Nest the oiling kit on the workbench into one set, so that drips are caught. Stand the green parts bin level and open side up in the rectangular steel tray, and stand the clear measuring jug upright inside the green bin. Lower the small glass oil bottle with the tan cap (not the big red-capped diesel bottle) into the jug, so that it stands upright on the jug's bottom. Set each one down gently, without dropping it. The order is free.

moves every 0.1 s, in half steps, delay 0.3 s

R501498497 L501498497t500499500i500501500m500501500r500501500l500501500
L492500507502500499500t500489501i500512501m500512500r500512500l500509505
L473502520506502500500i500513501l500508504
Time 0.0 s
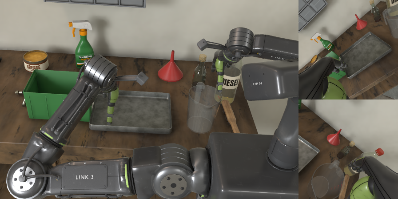C537 R566661495500600500502500600096t515488623i521606624m504606625r487607622l472604602e642619451 L481665454500600500499500400096t515512623i521394624m504394625r487393622l472396602e443660380

L454506538511504500500t500485501i500513501m500512500r500512500
L435510555513504500500t500487500i500512500m500512500r500512500l501510504
L425512563515506499500t500487500i500511500m500512500r500512500l500512502
L421512565516506498500t500499500i500499500m500503500r500506500l500505501
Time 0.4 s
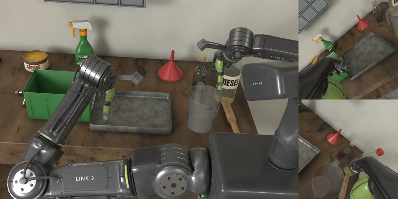C537 R566661495500600500502500600096t515488623i521606624m504606625r487607622l472604602e641619451 L477665457500600503498503400081t515502624i521406625m504405625r487404622l472404607e443661380

L421512565519506500500t500489500i500503500m500502500r500506500l500505500
L421512565519506500500t500497500i500504500m500504500
L421512565517506500500t500487499i500508499
L423512564517506500500t502476495i500514498m500510498e493462511
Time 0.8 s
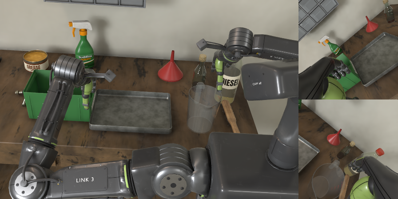C537 R566661495500600500502500600096t515488623i521606624m504606625r487607622l472604602e641619451 L460668472502599513493513401062t515491625i521414626m504415625r488415622l473415609e444664379

L425514563518506498500t500502500i500500499m500501500
L428518560518506498500i500497501
L439516548517504500500i500493501m500497501
L454514532511502500500
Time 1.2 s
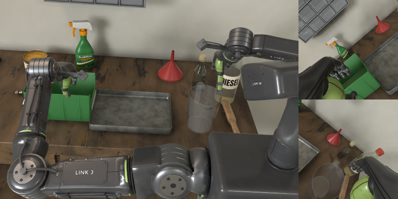C537 R566661495500600500502500600096t515488623i521606624m504606625r487607622l472604602e641619451 L442672487504597525488525404033t516472623i521426624m504422624r488419622l473417610e443660381

L472508517506500500500
hold
hold
L503496497
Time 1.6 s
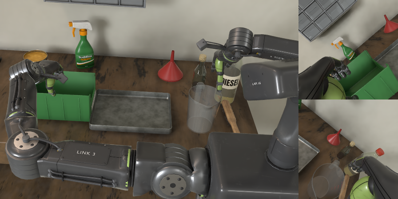C537 R566661495500600500502500600096t515488623i521606624m504606625r487607622l472604602e642619451 L429677496506594533485533407051t515486624i521420625m504420625r488419622l473417610e442645386

hold
hold
L503508497
L504526499
L506538498
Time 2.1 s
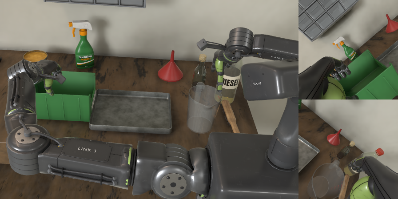C537 R566661495500600500502500600096t515488623i521606624m504606625r487607622l472604602e642619451 L429677497506594534486535407052t515486624i521420625m504420625r488419622l473417610e443642387

L504544499
L504548499
L503548497
L503544497501502502500
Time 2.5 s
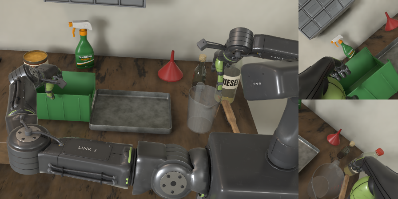C537 R566661495500600500502500600096t515488623i521606624m504606625r487607622l472604602e642619451 L429681497505594534486534407052t515486624i521420625m504420625r488419622l473417610e443643387

L503538497
L503524497
L503508497
hold
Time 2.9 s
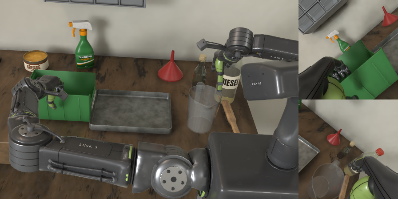C537 R566661495500600500502500600096t515488623i521606624m504606625r487607622l472604602e641619451 L429693498505594534485534407052t515486624i521420625m504420625r488419622l473417610e443642389

hold
hold
Lt500498500i500501500m500501500r500501500
Lt500494500i500505500m500505500r500505500l500504500
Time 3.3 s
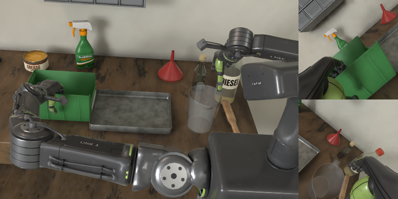C537 R566661495500600500502500600096t515488623i521606624m504606625r487607622l472604602e642619451 L429697498505594534485534407052t515486624i521420625m504420625r488419622l473417610e443642390

hold
Lt500495500i500505500m500505500r500505500
Lt500496500i500505500m500505500r500505500l500503500
Lt500496500i500505500m500505500r500505500l500504500
Lt500496500i500505500m500505500r500505500
Lt500496500i500505500m500505500r500505500l500504500
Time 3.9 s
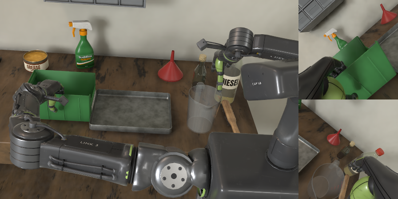C537 R566661495500600500502500600096t515488623i521606624m504606625r487607622l472604602e642619451 L429697498505594534485534407041t515481624i521424625m504425625r488424622l473421610e443642390

Lt500496500i500505500m500505500r500505500l500504500
Lt500496500i500505500m500505500r500505500l500504500
Lt500496500i500505500m500505500r500505500l500504500
Lt500495500i500505500m500505500r500505500l500505500
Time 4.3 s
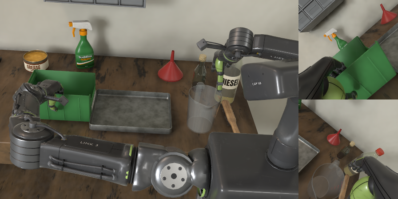C537 R566661495500600500502500600096t515488623i521606624m504606625r487607622l472604602e642619451 L429697498505594534485534407031t515476624i521431625m504431625r488430622l473425610e443642390

Lt500495500i500505500m500505500r500505500l500505500
Lt500495500i500505500m500505500r500505500l500505500
Lt499495500i500505500m500505500r500505500l500506500
Lt499495500i500506500m500505500r500505500l500506500
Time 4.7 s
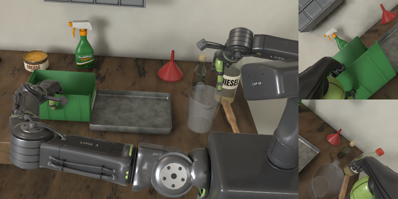C537 R566661495500600500502500600096t515488623i521606624m504606625r487607622l472604602e642619451 L429697498505594534485534407021t515472625i521436625m504436625r488436622l472429610e443642390

Lt499500500i500506500m500505500r500505500l500506500
Lt500501500i500506500m500505500r500506500l500506500
Lt500497499i500502499m500500499r500506500l500509500
Lt501487496i500505497m500502498r500505500
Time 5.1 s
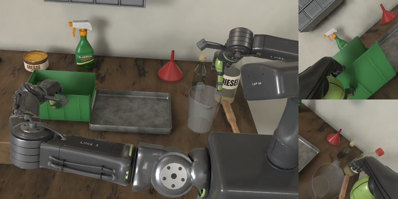C537 R566661495500600500502500600096t515488623i521606624m504606625r487607622l472604602e642619451 L429697498505594534485534407008t515467625i521443626m504443626r488443622l472437610e443642390

Lt503474491i499511495m500505497l501506499
L503480497t504465483i498517492m500508496
L503458497i498519491r500502499
L518440496i497520490m501507497r501507497
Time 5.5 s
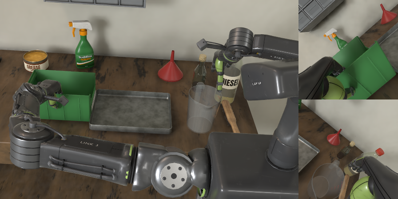C537 R566661495500600500502500600096t515488623i521606624m504606625r487607622l472604602e642619451 L429697498505594534485534407003t515465624i521448625m504446624r488449622l472447610e443642390

L542434493502500499500t503469484
L567438491
L588460490
L598482488
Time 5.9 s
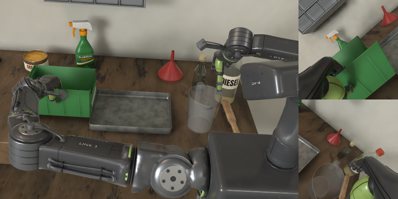C537 R566661495500600500502500600096t515488623i521606624m504606625r487607622l472604602e642619451 L429691498505594533485534407000t516461623i522447625m504449624r487451622l473449609e443642388

L600494489
L600494489502502499500
R503498497 L602492489
L603494490
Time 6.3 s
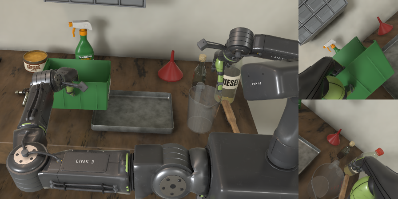C537 R566661495500600500502500600096t515488623i521606624m504606625r487607622l472604602e642619451 L447683497505594533485534407000t516461624i522447625m505449624r487452622l473449609e443655384

L604494492
L602494493502502499500e503416526
L599494492
L591496493t502470485r501504498
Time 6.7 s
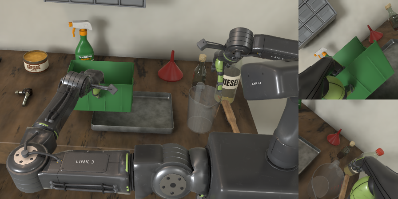C537 R566661495500600500502500600096t515488623i521606624m504606625r487607622l472604602e642619451 L469683495505594533484534407000t516461624i522447625m505449624r487452622l473449609e442652384

L570496494
L543498495
L518496496
hold
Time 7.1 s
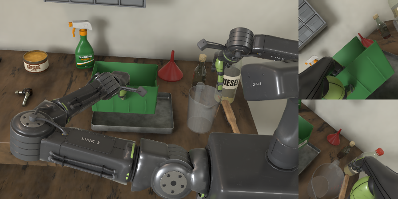C537 R566661495500600500502500600096t515488623i521606624m504606625r487607622l472604602e642619451 L490683495505594533483534407000t516461624i522448625m505449624r487452622l473449609e444633391

hold
hold
hold
hold
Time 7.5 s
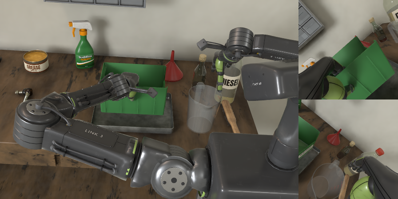C537 R566661495500600500502500600096t515488623i521606624m504606625r487607622l472604602e641619451 L496683494506594533484534407000t516461624i522448625m505449624r487452622l473449609e445631394

L503492497
L503490497504500501500
hold
hold
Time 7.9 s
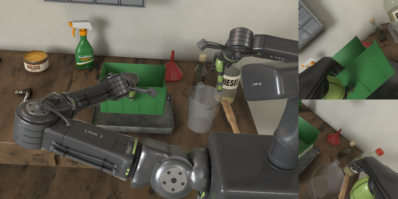C537 R566661495500600500502500600096t515488623i521606624m504606625r487607622l472604602e642619451 L496683494506594533484534407000t516461624i522448625m505449624r487452622l473449609e445631394

L503512497502502499500
L506526498
L504536499
L504536501
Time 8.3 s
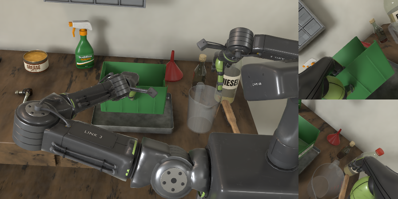C537 R566661495500600500502500600096t515488623i521606624m504606625r487607622l472604602e641619451 L496683494506594534484535408000t516461624i522448625m505449624r487452622l473449609e445631394

L504530499t501470486i498520490m500507496
L503522497
L501518496
L501516496
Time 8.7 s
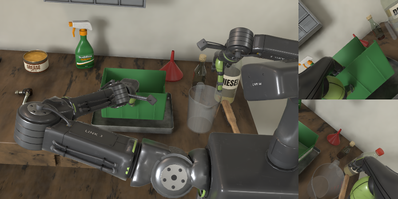C537 R566661495500600500502500600096t515488623i521606624m504606625r487607622l472604602e641619451 L496691495507594534483535408000t516461624i522448625m505450624r487452622l473449609e445633396

L503506497
L503498497
hold
hold
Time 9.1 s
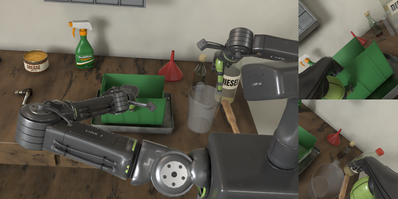C537 R566661495500600500502500600096t515488623i521606624m504606625r487607622l472604602e641619451 L496696495507594534483535408000t515461624i520447625m504450624r487452622l473449609e445635398

L501498497500502500500t500478490i500512495m501506497
Lt500494499i501489502m500492501r500499500l500499500
L501498497500500500500t500529503i502455499m499462502r498476504l497490503
Lt501560494i502428485m499435493r495447499l490464500
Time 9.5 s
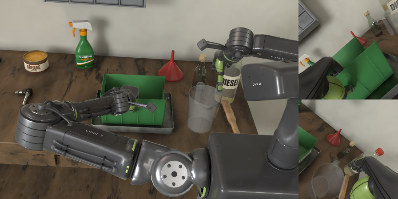C537 R566661495500600500502500600096t515488623i521606624m504606625r487607622l472604602e641619451 L496696494507594535483535408000t515461624i520447625m504450624r487452622l473449609e445635398

L502498499t500571484i501437481m500434485r500427485l492441487
Lt498547483i500465482r502442480l499440474
Lt499524485r504468483l505463478
Lt500509493i500497497m500492495
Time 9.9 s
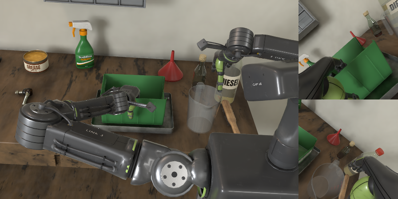C537 R566661495500600500502500600096t515488623i521606624m504606625r487607622l472604602e641619451 L496697494507594534482535408088t516499626i522392621m503401624r484416625l466427612e445635398

Li500498499m500496497r501496497l502494493
R511496494500498500500 L501484497t500502498l501496495
R525496487500494500500 L501462497
R546494475501490502500 L510440486499504503500t500500499e497488480
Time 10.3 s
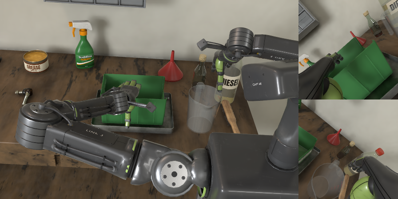C537 R566661495500600500502500600096t515488623i521606624m504606625r487607622l472604602e641619451 L497697495507594534482535408096t515535608i521371607m504371610r487371606l469378588e445635398

R567494463500486500500 L522422467495512504500
R581492454500482500500 L535418445494522506500
R584490450500480500500 L547426430492530507500
R582492451500480500500 L559442434488534509500e503474484
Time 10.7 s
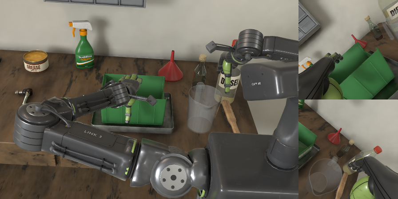C537 R573660491500600500496500600096t515488623i521606624m504606625r487607622l472604602e648619450 L497688493507594533480534408096t515536606i521370607m504370608r488369605l469375583e445633395

R581492454500480500500 L567456455486534509500
R582494456497482499500 L576470481486534509500
R579492459497482499500 L588484509488536509500
R564492464498484501500 L596496529488534509500
